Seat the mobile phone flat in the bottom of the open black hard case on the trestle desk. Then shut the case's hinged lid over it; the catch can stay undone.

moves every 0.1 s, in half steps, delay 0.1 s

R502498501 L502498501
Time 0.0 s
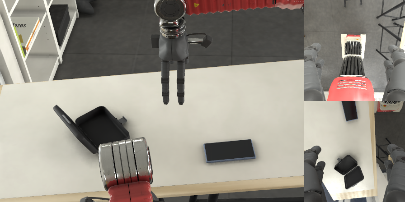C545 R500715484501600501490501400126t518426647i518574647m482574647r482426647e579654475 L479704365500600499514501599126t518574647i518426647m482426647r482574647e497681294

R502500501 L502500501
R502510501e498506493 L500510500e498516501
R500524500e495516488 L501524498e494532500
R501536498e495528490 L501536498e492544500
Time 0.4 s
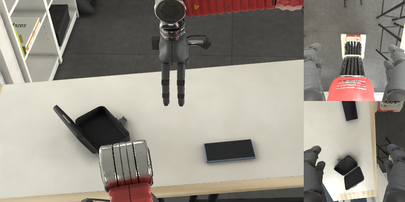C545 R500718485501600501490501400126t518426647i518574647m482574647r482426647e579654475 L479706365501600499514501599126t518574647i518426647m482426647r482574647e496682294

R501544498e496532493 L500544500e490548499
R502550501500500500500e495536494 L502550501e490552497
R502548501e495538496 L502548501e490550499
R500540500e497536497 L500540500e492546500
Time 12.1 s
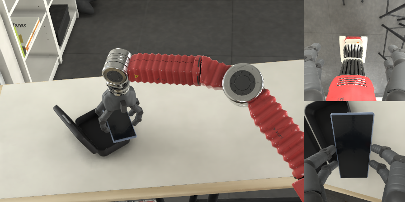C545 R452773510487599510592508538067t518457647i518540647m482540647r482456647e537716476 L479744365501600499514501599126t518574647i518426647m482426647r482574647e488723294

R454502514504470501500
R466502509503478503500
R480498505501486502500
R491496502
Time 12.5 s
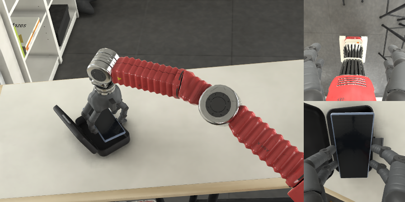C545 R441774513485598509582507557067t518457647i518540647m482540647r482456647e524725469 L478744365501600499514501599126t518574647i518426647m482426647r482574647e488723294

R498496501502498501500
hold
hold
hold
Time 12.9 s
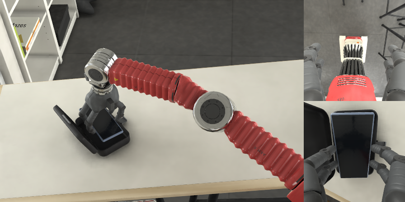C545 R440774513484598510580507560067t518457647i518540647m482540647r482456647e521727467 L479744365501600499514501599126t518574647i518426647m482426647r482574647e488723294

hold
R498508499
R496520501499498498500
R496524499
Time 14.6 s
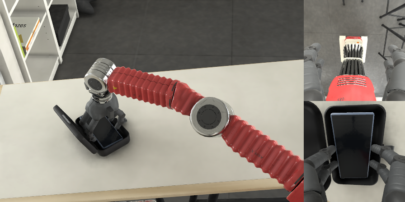C545 R438783514485599509579507561068t518456647i518541647m482540647r482456647e519732467 L479744365501600499514501599126t518574647i518426647m482426647r482574647e488723294

R501474498501500502500t500499500i500501500m500501500r500499500
R502460494t500498500i500504500m500504500r500498500
R502436492502500507500i500505500m500505500
R497414489505500510500r500499500
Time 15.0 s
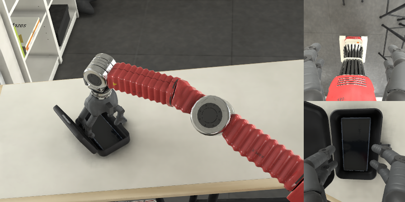C545 R438777513484598509579507561072t518455647i518543647m482543647r482454647e520729466 L479744365501600499514501599126t518574647i518426647m482426647r482574647e488723294

R494400486505500512500
R486400475504500514500
R472416460504500516500e505472489
R464440446504502514500e500492494
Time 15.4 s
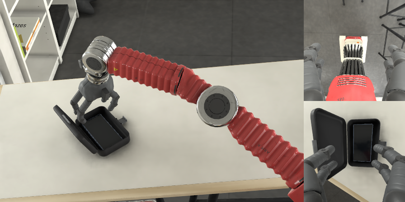C545 R435756509474596513578513561076t518454647i518546647m482545647r482454647e523719464 L479744365501600499514501599126t518574647i518426647m482426647r482574647e488723294

R461468441503502509500e495504494
R462490439502500507500e491512495
R470512447502500507500e498518508
R484536464503500505500e511522526
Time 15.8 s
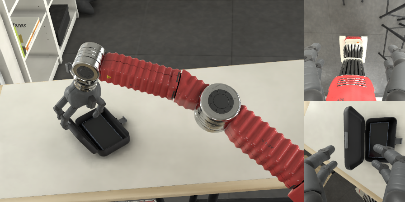C545 R426751496467593515577517561076t518454647i518546647m482545647r482454647e521719463 L479744365501600499514501599126t518574647i518426647m482426647r482574647e488722294

R499548483
R515552500
R521550508
R514540508
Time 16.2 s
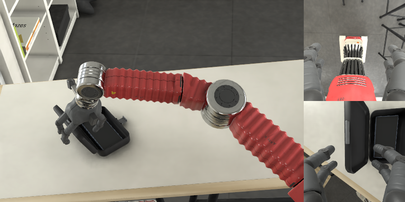C545 R427762493466593517577517561076t518454647i518546647m482545647r482454647e526723470 L479743365501600499514501599126t518574647i518426647m482426647r482574647e488723294

R509524505
R506508502
hold
hold
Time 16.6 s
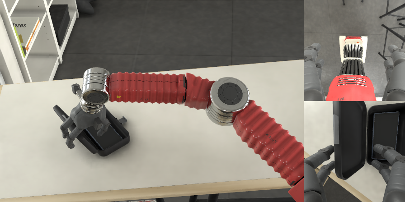C545 R428767494466593516577518561076t518454647i518546647m482545647r482454647e529725474 L479744365501600499514501599126t518574647i518426647m482426647r482574647e488723294

hold
R512490508498500499500
R524484517497500497500
R536474527495500490500
R546466534491500481500
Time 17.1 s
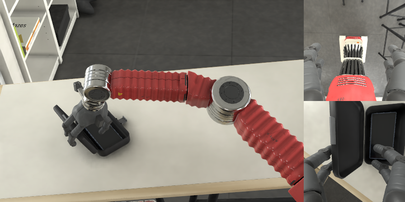C545 R430766496467593515577518561076t518454647i518546647m482545647r482454647e530725475 L479744365501600499514501599126t518574647i518426647m482426647r482574647e488723294

R553470541490500476500
R558478544488500476500
R562492545486500475500
R560506545488500476500
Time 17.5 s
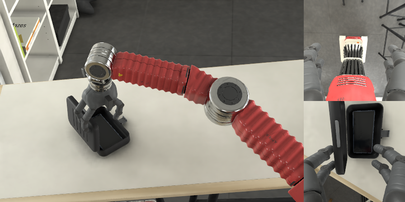C545 R441761504482598508579510560076t518454647i518546647m482545647r482453647e527723471 L479744365501600499514501599126t518574647i518426647m482426647r482574647e488723294

R557522542491500481500
R553534539494500484500
R547540533497500491500
R535542523499500496500
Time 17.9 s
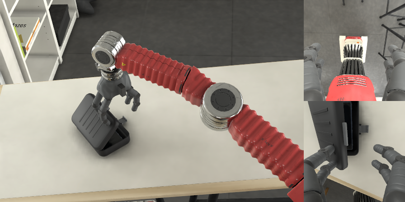C545 R454766514497600500580502560076t518454647i518546647m482545647r482453647e525727471 L479744365501600499514501599126t518574647i518426647m482426647r482574647e488723294

R527538516
R518532509
R513528506
R511522505
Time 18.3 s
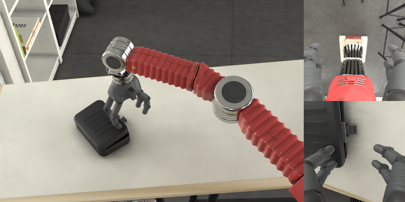C545 R460775517499600500580501560076t518454647i518546647m482545647r482453647e533729479 L479744365501600499514501599126t518574647i518426647m482426647r482574647e488723294

R508512502
hold
hold
Rr500503501
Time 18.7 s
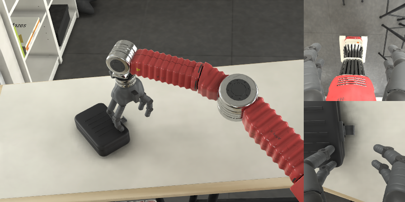C545 R461778518498600499580502559076t518454647i518546647m482545647r482452646e536730481 L479744365501600499514501599126t518574647i518426647m482426647r482574647e488723294

R502500501
R504490501
R506474500
R512450493
R522432483r500500499
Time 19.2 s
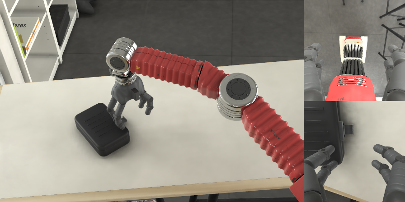C545 R462775518499600500580501559076t518454647i518546647m482545647r482455647e536729481 L479744365501600499514501599126t518574647i518426647m482426647r482574647e488723294

R534430477500500500500
R544436471r500499500
R556442460r500499500e564484531
R562446452e570490533
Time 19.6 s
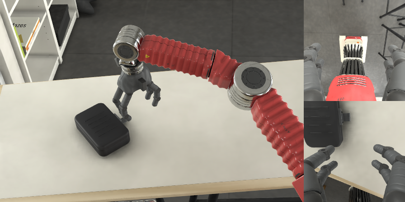C545 R469761512499600500580501559076t518454647i518546647m482545647r482454647e544722484 L479744365501600499514501599126t518574647i518426647m482426647r482574647e488723294

R559454455e562484522
R547464460e549478510
R532476468e532482503
R521482479e519488499
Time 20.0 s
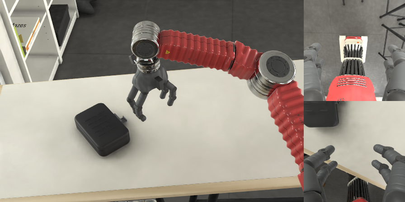C545 R480752503498600500580501560076t518454647i518546647m482545647r482454647e557719489 L479744365501600499514501599126t518574647i518426647m482426647r482574647e488722294

R511488491e509492498
hold
hold
hold
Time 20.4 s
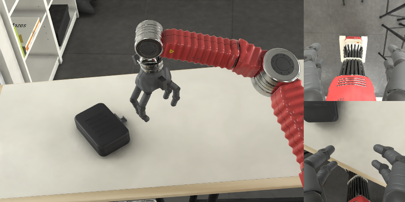C545 R482751501499600500580501559076t518454647i518546647m482545647r482454647e560717489 L479743365501600499514501599126t518574647i518426647m482426647r482574647e488722294

hold
R502496499
hold
hold
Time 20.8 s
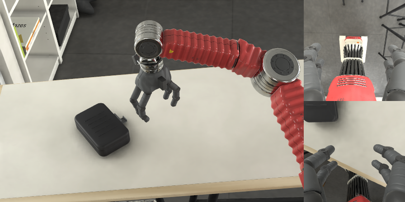C545 R482751501499600500580501559076t518454647i518546647m482545647r482454647e560717489 L479744365501600499514501599126t518574647i518426647m482426647r482574647e488723294

hold
hold
hold
hold
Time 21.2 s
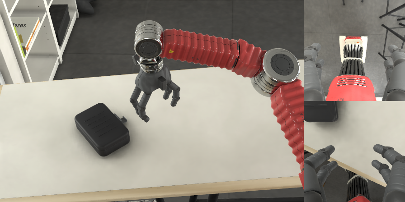C545 R482751501499600500580501560076t518454647i518546647m482545647r482454647e560717489 L479744365501600499514501599126t518574647i518426647m482426647r482574647e488723294

done
